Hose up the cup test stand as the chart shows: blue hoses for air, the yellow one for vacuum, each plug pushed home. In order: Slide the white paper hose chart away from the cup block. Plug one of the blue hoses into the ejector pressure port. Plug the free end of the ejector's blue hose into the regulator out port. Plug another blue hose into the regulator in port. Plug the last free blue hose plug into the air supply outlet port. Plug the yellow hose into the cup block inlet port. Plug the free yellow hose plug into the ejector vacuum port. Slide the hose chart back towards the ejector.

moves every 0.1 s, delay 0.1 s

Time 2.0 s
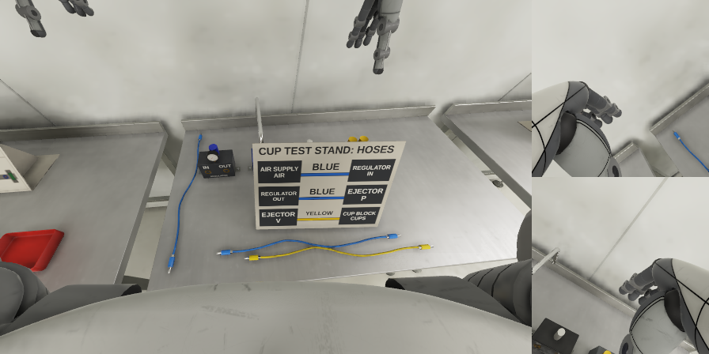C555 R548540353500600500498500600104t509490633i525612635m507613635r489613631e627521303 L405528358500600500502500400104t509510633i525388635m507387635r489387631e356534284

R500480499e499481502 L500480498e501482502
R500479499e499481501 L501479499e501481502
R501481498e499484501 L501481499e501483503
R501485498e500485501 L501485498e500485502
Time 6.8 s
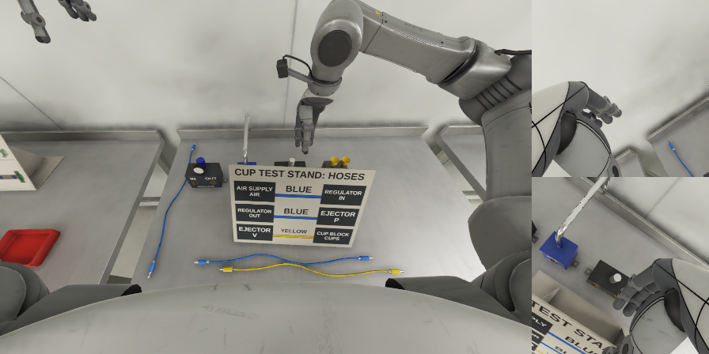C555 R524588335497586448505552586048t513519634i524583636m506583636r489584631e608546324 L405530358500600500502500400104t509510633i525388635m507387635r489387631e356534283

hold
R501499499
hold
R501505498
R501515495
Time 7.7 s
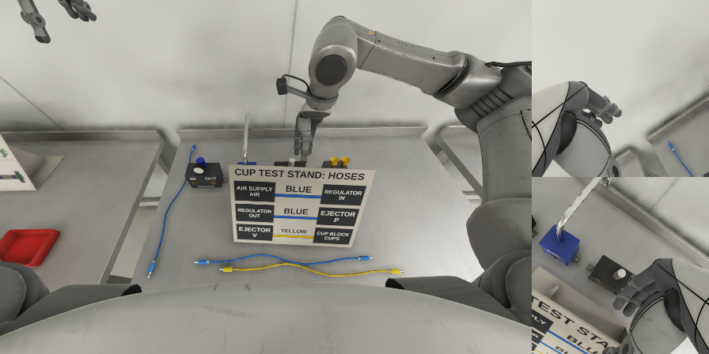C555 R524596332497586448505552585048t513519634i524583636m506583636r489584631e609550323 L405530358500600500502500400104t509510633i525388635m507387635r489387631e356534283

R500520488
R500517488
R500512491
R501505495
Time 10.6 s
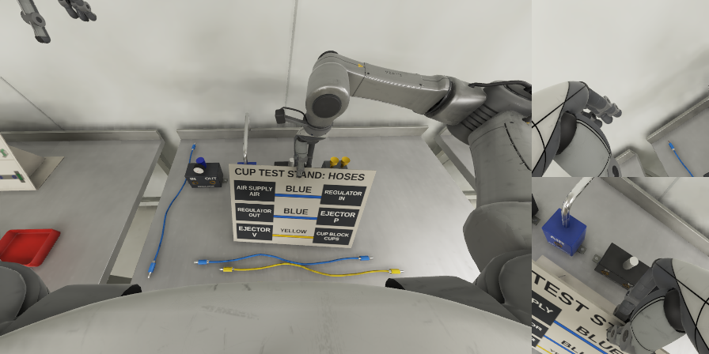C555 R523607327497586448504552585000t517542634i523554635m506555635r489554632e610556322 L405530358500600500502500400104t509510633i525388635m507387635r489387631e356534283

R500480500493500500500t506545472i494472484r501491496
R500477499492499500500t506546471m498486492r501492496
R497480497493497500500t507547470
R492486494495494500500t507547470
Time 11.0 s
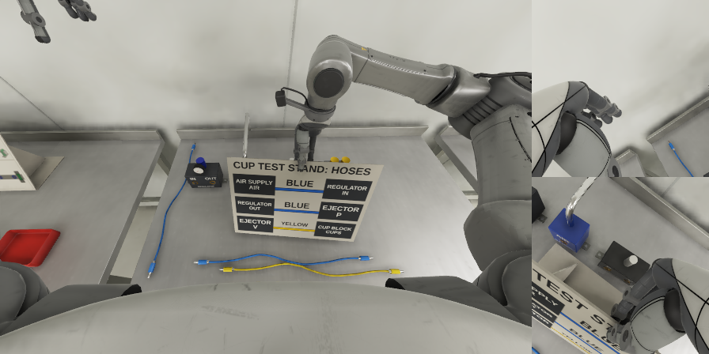C555 R523598326498580441503559580000t517541634i524554635m507554634r489552632e609553323 L405530358500600500502500400104t509510633i525388635m507387635r489387631e356534283

R492491493497494500500t507547470
Rt507547470
Rt506547470
R502499499499500500500t506547470
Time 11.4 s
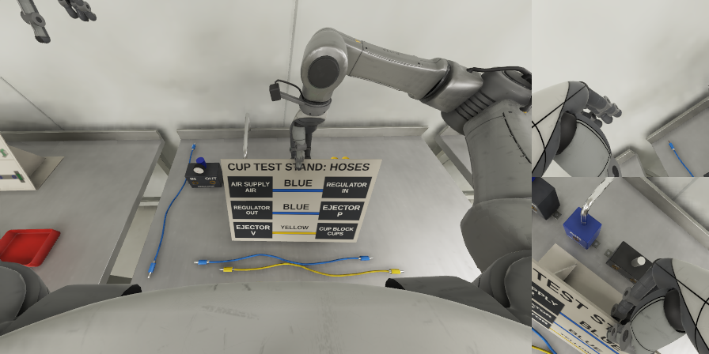C555 R521595325502578438499562578000t517541634i524554635m507554634r489552632e606552325 L405530358500600500502500400104t509510633i525388635m507387635r489387631e356534283

Rt506547470
Rt506547470 B500497500
Rt506547470 B500491500
Rt506547470 B500482500
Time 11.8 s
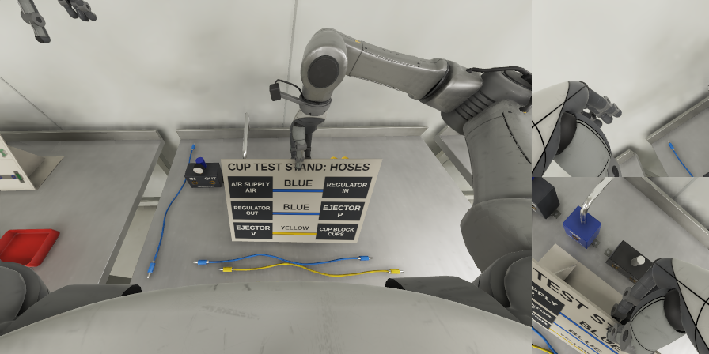C555 R521595325502578438499562578000t517541634i524554635m507554634r489552632e606552325 L405530358500600500502500400104t509510633i525388635m507387635r489387631e356534283

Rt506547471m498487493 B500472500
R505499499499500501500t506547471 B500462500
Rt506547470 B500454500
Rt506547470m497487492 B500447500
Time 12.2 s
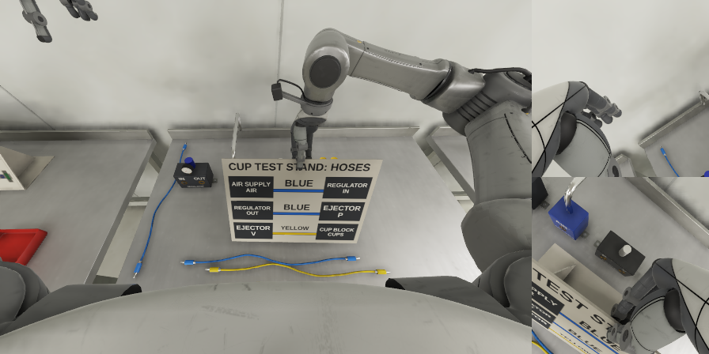C555 R522595325502578437498563578000t517541634i524554635m508554635r489552632e605553325 L406530358500600500502500400104t509510633i525388635m507387635r489387631e355534283

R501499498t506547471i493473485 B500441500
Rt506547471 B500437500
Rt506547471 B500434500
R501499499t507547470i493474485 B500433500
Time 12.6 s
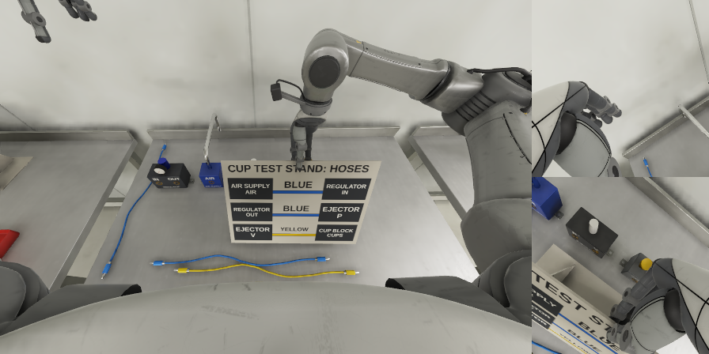C555 R521595325502578437498563578000t517543633i525553635m508553634r489551631e603553325 L405530358500600500502500400104t509510633i525388635m507387635r489387631e353534283

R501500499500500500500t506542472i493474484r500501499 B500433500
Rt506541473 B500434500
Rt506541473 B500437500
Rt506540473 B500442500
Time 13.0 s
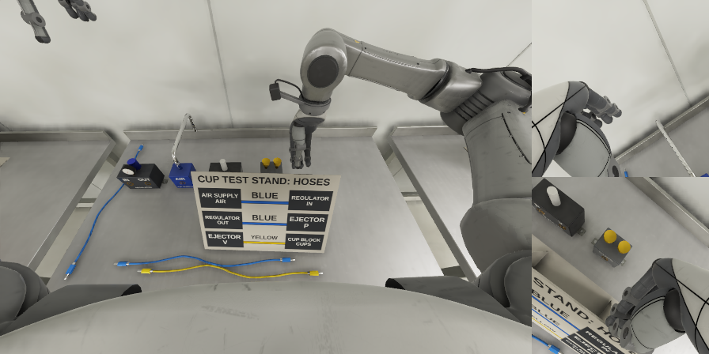C555 R520595325502578437498563578000t518549632i525554635m508552633r489548628e602553325 L405530358500600500502500400104t509510633i525388635m507387635r489387631e352534283

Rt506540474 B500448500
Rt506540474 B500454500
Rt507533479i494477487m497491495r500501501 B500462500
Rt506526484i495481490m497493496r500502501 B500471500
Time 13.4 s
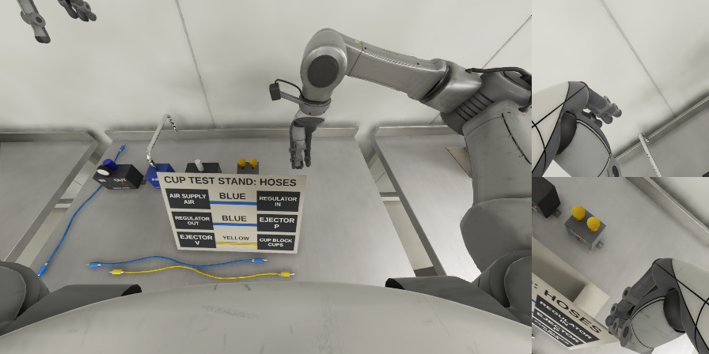C555 R520595325501578437498563578000t519549632i525555636m507551633r489548628e603553325 L405530358500600500502500400104t509510633i525388635m507387635r489387631e353534283

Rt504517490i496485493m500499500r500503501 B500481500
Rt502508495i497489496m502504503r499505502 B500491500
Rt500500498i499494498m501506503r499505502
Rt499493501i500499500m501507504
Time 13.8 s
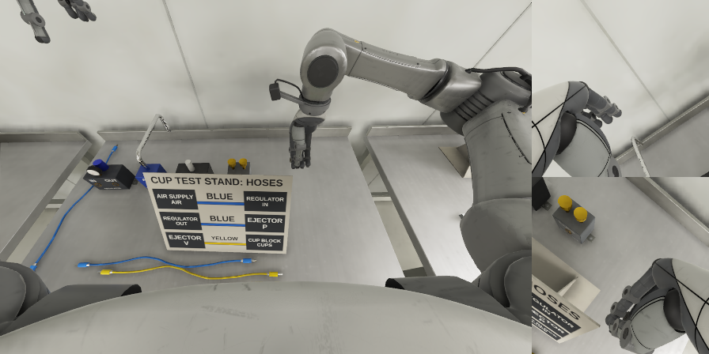C555 R520596325501578437498563578000t519549631i526556636m506547632r489552630e604553325 L405530358500600500502500400104t509510633i525388635m507387635r489387631e354534283

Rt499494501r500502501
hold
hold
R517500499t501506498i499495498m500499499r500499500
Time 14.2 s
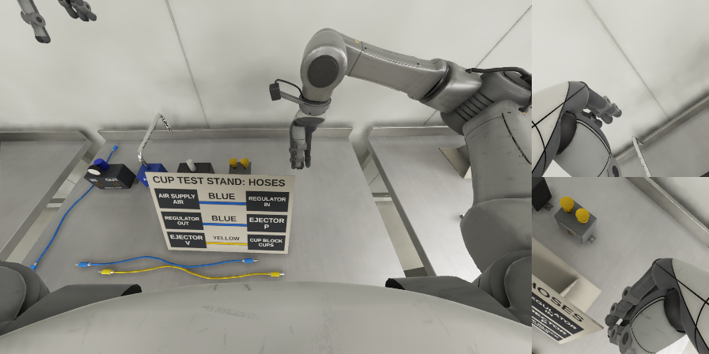C555 R521595325502578437498563578000t518543631i526556636m506554635r488555631e606553325 L405530358500600500502500400104t509510633i525388635m507387635r489387631e356534283

R531500501t505525488i496484492m499493495r500497499
R539499505t498490502i500502501m500502501r500501500
R541499510t498490503
R537500518t498491503m501503502
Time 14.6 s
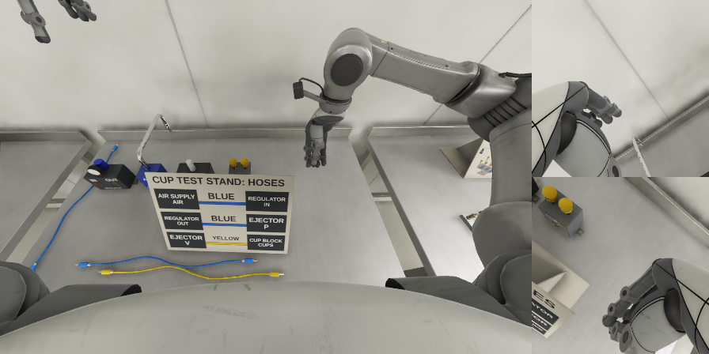C555 R534595327501578437498563578000t518544631i528554636m506553635r488554631e616552319 L405530358500600500502500400104t509510633i525388635m507387635r489387631e356534283

R532500526500499500500
R523500533t500500501i499499500
R515500537
R507499540500499500500t500501501
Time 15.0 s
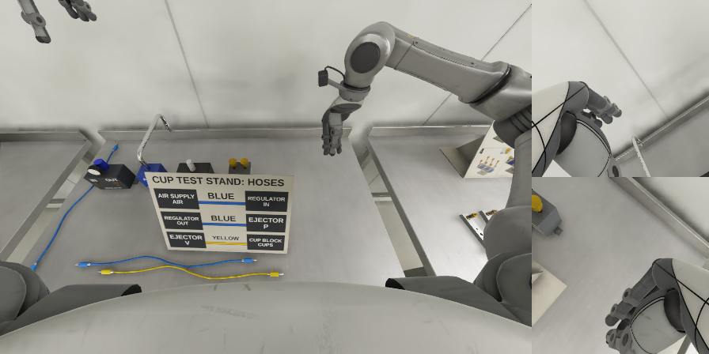C555 R546596340502577437497563577001t517538634i525556636m507555636r488555631e623551313 L405530358500600500502500400104t509510633i525388635m507387635r489387631e355534283

R502499541501499500500t500503501
R500500540t501504500
R499500540501499500500t501505500i500499500
R498499540t501505500i500499499
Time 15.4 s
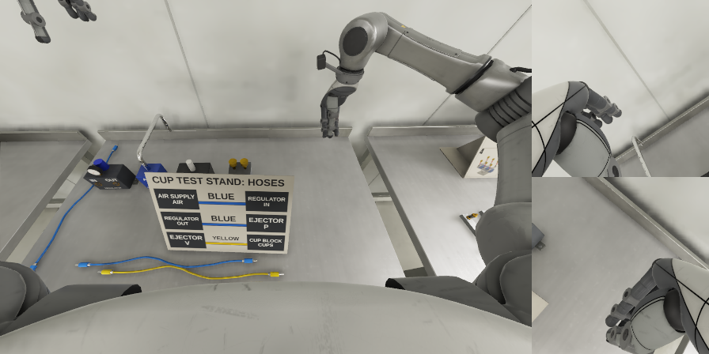C555 R547596358502577436496564577000t517541634i525556636m507555636r488555631e617551317 L405530358500600500502500400104t509510633i525388635m507387635r489387631e356534283

R498499540501499499500t500505499i499497498m500499499
R498499540502499499500t502522490i497488494m499493496
R498499540502499500500t501514495i499494497m500496498
R499500539t501507497i500498499m500499500
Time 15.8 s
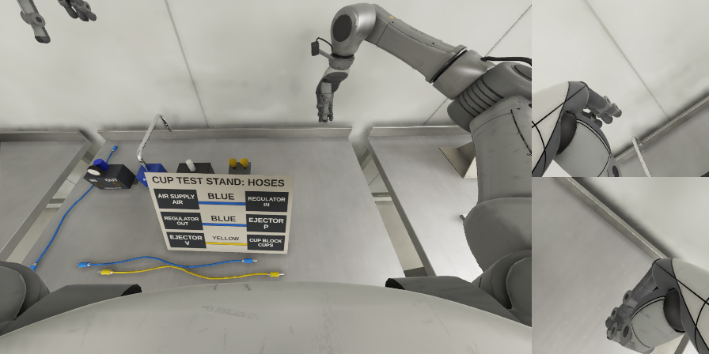C556 R547596376503577436495564577000t518544634i524552635m506552634r488555631e607550325 L405530358500600500502500400104t509510633i525388635m507387635r489387631e356534282

R499500536501499500500t500502499i500501500m500501501
R499500521t500501499i500502500
R499499506t501503499
hold
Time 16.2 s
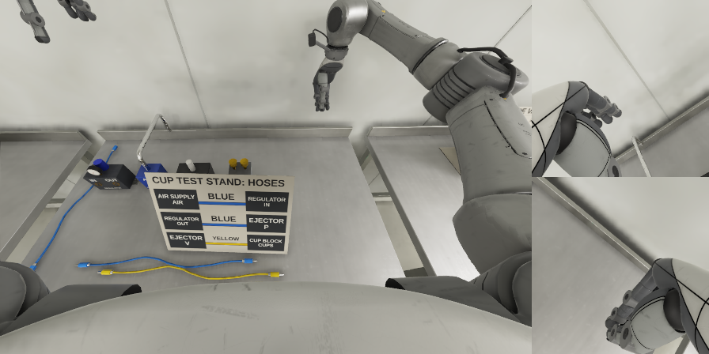C556 R547596389504577436494564577000t517542634i525552635m506553635r488555631e596548330 L405530358500600500502500400104t509510633i525388635m507387635r489387631e356534282

hold
hold
hold
R499500499t501503499
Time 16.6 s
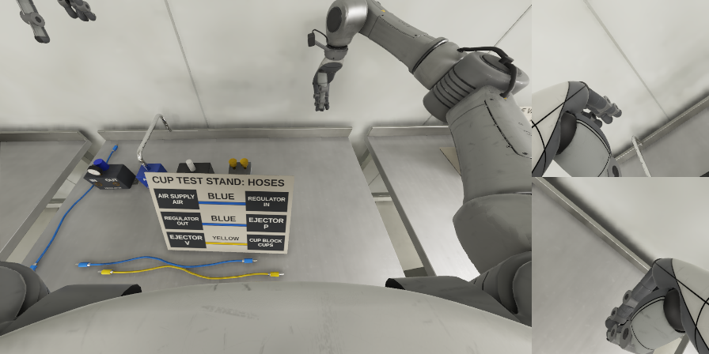C555 R546596389504578437495563577000t517542634i525552635m506553635r488555631e596548330 L405530358500600500502500400104t509510633i525388635m507387635r489387631e356534282

R498500499
hold
hold
hold
R490498489501500500500t500500499i501505501m500503500r500502501
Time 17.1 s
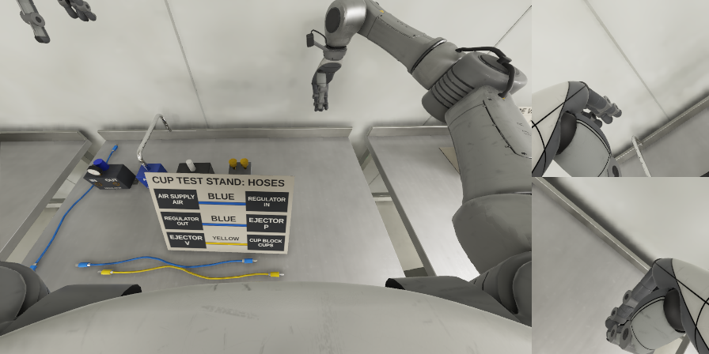C556 R546596389504578437495563577000t517542634i525552635m506553635r488555631e595548330 L405530358500600500502500400104t509510633i525388635m507387635r489387631e356534282

R477497480502501500500t498490500i503516503m501514501r500512501
R466495472502501500500t497479500i503526502m500522501r500520501
R458494467502501500500t496477500i502529500m500524500r500523500
R455494465502502500500t498485500i499519498m500516500
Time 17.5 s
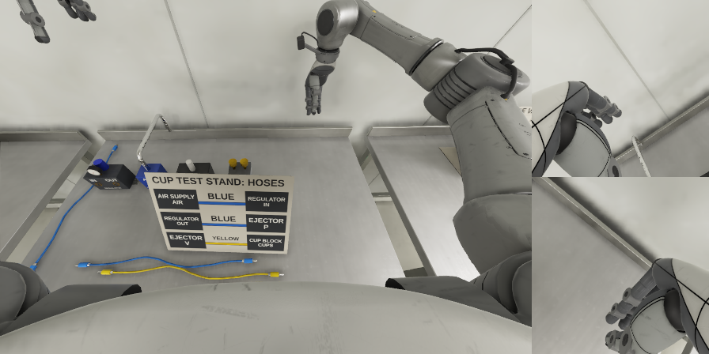C556 R536595382504579439495561579018t515532634i527565638m507567636r488567632e596549330 L405530358500600500502500400104t509510633i525388635m507387635r489387631e355534282

R455494465501502501500t499494500i498509498r500508499
R455494465501502501500t500499500m500503500
R455495465502502500500
R455494465502502500500
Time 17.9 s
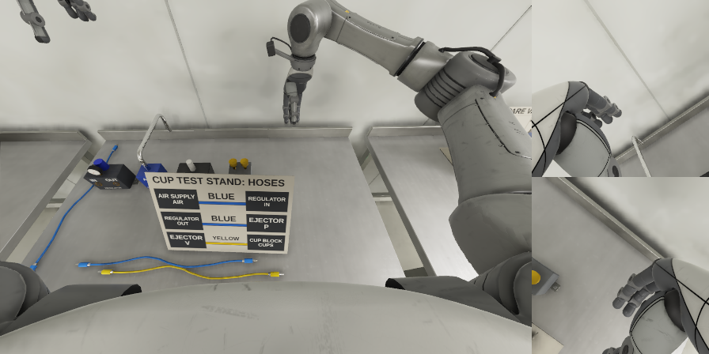C555 R516593367502581441497559581050t513517634i525584636m507583636r488583631e591549332 L405530358500600500502500400104t509510633i525388635m507387635r489387631e356534282

R455494465502502501500t500501500i500499500
R455494464
R456494464501501501500
R456494465502502500500e464488507 Le501501502
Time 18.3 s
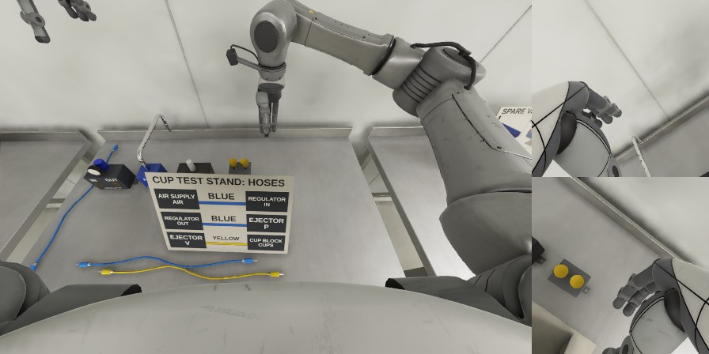C555 R496591352500583444499556583049t513518634i525583636m507583635r488583631e579547336 L405530358500600500502500400104t509510633i525388635m507387635r489387631e356534283

R456494465502502500500e462484505
R457495465502502500500e458492504
R459495468502502501500e459496502 Le501502503
R467496474502501501500
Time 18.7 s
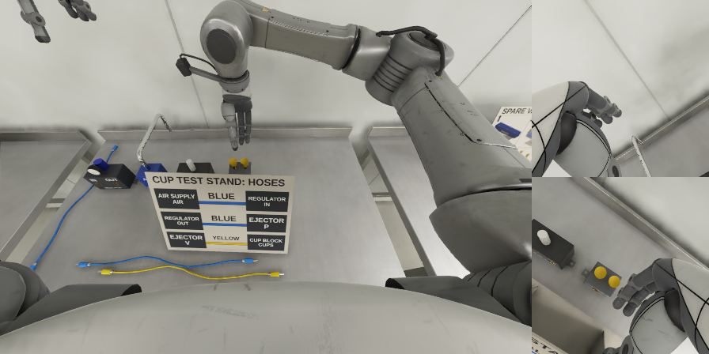C556 R476590337499585447502553585049t513518634i525583636m507583635r488583631e563543338 L405531358500600500502500400104t509510633i525388635m507387635r489387631e356534282

R478497481
R490496489
hold
R502499499
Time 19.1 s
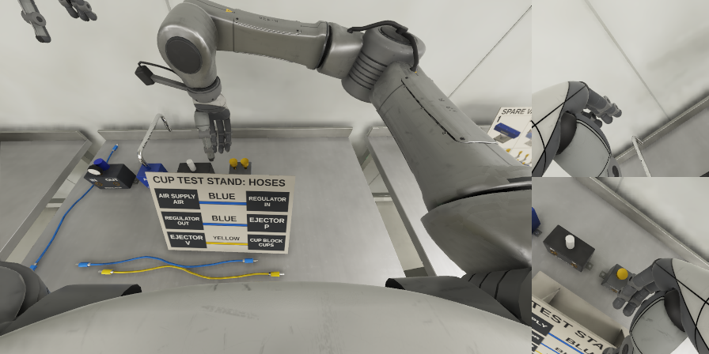C555 R465588329498586449503551586049t513518634i525583636m507583635r488583631e552541338 L405530358500600500502500400104t509510633i525388635m507387635r489387631e357534283

hold
hold
hold
R501499498
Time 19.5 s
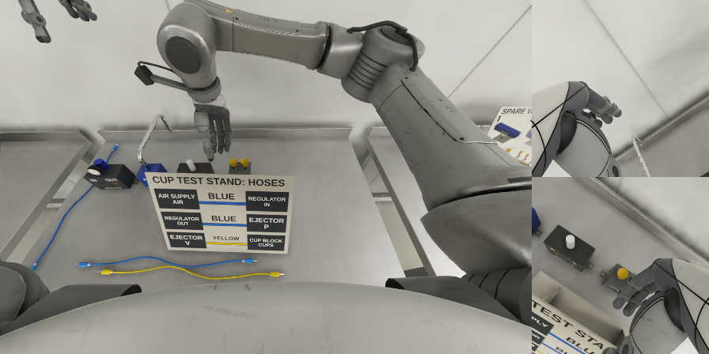C555 R465588329498586448503552586049t513518634i525583636m507583635r488583631e552541338 L405530358500600500502500400104t509510633i525388635m507387635r489387631e356534283

hold
hold
hold
R501509496
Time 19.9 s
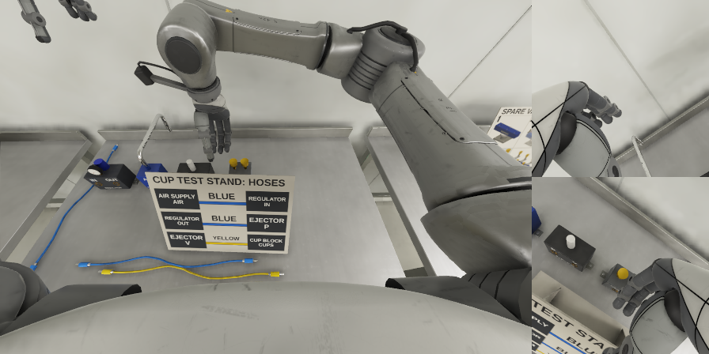C555 R465588329498586448503552586049t513518634i525583636m507583635r488583631e552541338 L405530358500600500502500400104t509510633i525388635m507387635r489387631e356534283

R501519493500501500500
R501523491
R501523490
R501522488
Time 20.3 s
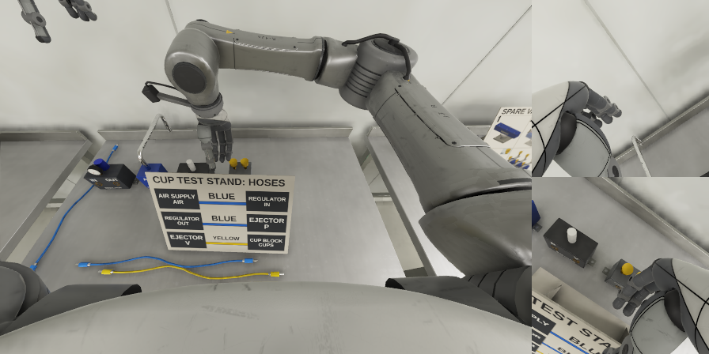C555 R465596326498586448503552586049t513518634i525583636m507583635r488583631e552545338 L405530358500600500502500400104t509510633i525388635m507387635r489387631e356534283

R500521487
R501519488
R501515490
R501508494
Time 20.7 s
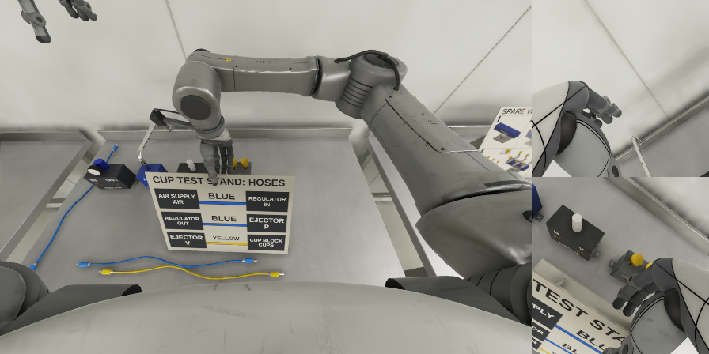C555 R465605321498586448503552586049t513518634i525583636m507583635r488583631e551550338 L405530358500600500502500400104t509510633i525388635m507387635r489387631e356534283

R501502497
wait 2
Rt501503500i500496500m500496500r500497500
Rt501505500i500495500m500495500r500495500
Ri500495500m500495500
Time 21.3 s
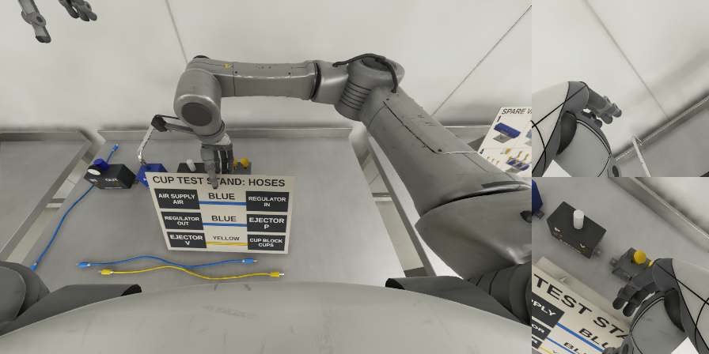C555 R465607320498586448503552586047t513519634i525582636m507582635r488582631e551552338 L405530358500600500502500400104t509510633i525388635m507387635r489387631e356534283

Rt501504500i500495500m500495500r500495500
Rt501504500i500494500m500495500r500495500
Ri500494500m500495500r500495500
Rt501504500i500494500m500495500r500495500
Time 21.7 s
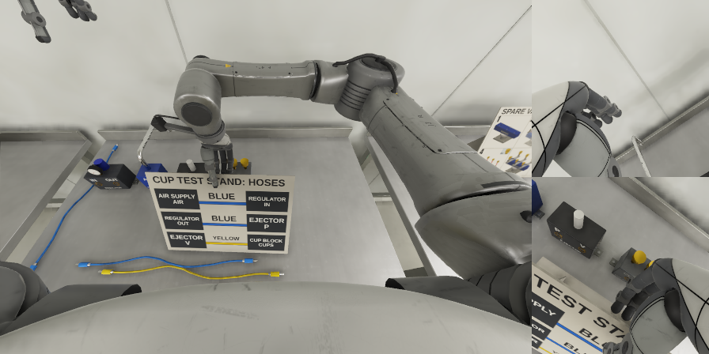C555 R465607320498586448503552586034t514525634i525575636m507575635r488576631e551552338 L405530358500600500502500400104t509510633i525388635m507387635r489387631e356534283

Rt501504500i500494500m500495500r500495500
Ri500494500m500495500r500495500
Rt501504500i500494500m500495500r500495500
Ri500494500m500495500r500495500
